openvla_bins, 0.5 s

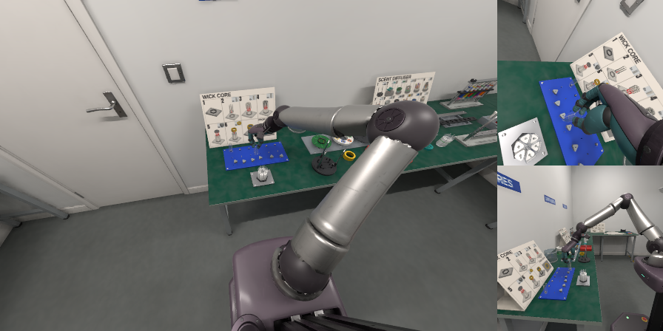R 36 -98 810, 3 62 79, -76 -50 41, 8, tips 14 35 125, 24 57 126, 6 60 126, -10 41 61, -21 40 55. Base. Head -9 52. Camera 1517, 0 -62 -78

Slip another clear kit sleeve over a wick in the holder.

139 157 104 129 83 71 0 128 128 128 128 128 128 128 128 128 128 128 128 128 128 128 128 128 128 128 128
